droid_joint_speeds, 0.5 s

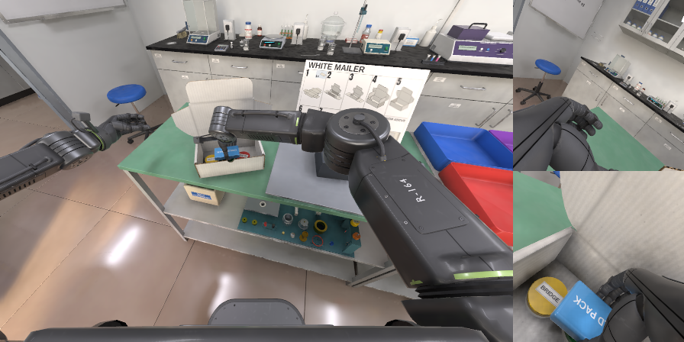R joints 93 -1 -102 68 63 -63 69, 605 112 849, 0 -1 -100, 98 18 0, 51, tips 12 8 104, 17 71 105, 3 71 105, -10 71 102, -24 67 92. L joints 86 81 -95 101 39 -9 130, 611 363 967, 59 -75 -30, -78 -62 2, 53, tips 13 -6 104, 18 -72 105, 3 -72 105, -10 -72 102, -23 -74 92. Torso joints 603. Base. Head 0 48. Camera 133 2 1272, 67 0 -75, 0 -100 0

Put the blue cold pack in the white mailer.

[-0.01, 0.00, 0.00, 0.00, -0.01, 0.00, 0.00, 0.56, 0.000, 0.000, 0.000, 0.000, 0.000, 0.000, 0.000, 0.000, 0.000, 0.000, 0.000, 0.000, 0.000, 0.000, 0.000, 0.00, 0.00, 0.00, 0.00, 0.00, 0.00, 0.00, 0.35, 0.000, 0.000, 0.000, 0.000, 0.000, 0.000, 0.000, 0.000, 0.000, 0.000, 0.000, 0.000, 0.000, 0.000, 0.000, 0.000, 0.000, 0.000, 0.000, 0.00, 0.00]
